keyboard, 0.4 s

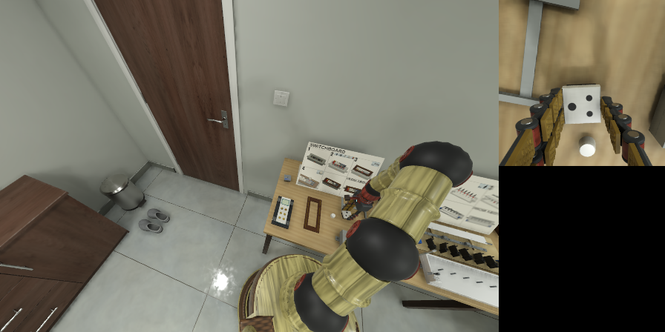R 571 917 399, 0 100 0, -9 0 -100, 44. Base. Camera 1742, 0 77 64, 100 0 0

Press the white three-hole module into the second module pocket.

> a3 r53 s36 e4 x11
